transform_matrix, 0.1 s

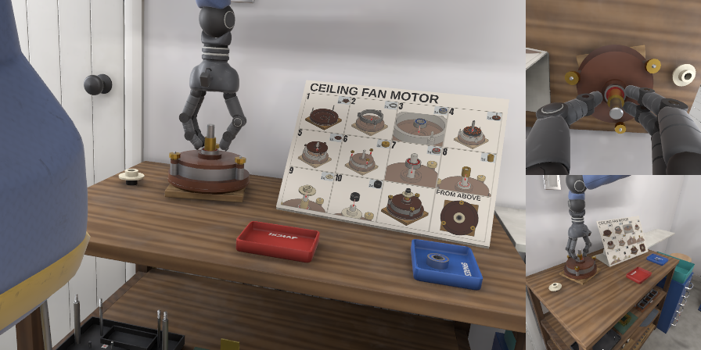R 855 -10 119, 0 0 -100, -6 100 0, 36, tips 0 -30 176, 15 28 178, -15 28 178. Base. Camera -189 -428 350, 93 26 -26, 29 -96 7
matrix: -0.998 -0.056 -0.003 0.855 -0.056 0.998 0.000 -0.010 0.003 0.000 -1.000 0.119; gripper: 0.036; thumb: 0.000 -0.030 0.176; index: 0.015 0.028 0.178; middle: -0.015 0.028 0.178
base: 0.000 0.000 0.000

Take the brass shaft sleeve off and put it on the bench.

matrix: -0.998 -0.056 -0.002 0.856 -0.056 0.998 0.000 -0.010 0.002 0.000 -1.000 0.119; gripper: 0.029; thumb: 0.000 -0.025 0.176; index: 0.015 0.023 0.178; middle: -0.015 0.023 0.178
